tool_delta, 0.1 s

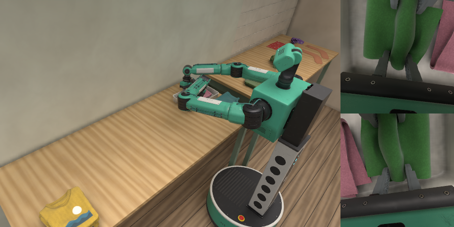R 199 1118 1650, 3 97 -24, -77 -13 -63, 32. L 260 1118 1575, -23 97 8, 77 13 63, 32. Base. Camera 1946, 4 62 78, 100 -6 0

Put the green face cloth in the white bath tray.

R499503503498500500498 L499497500502500500498 B500500500
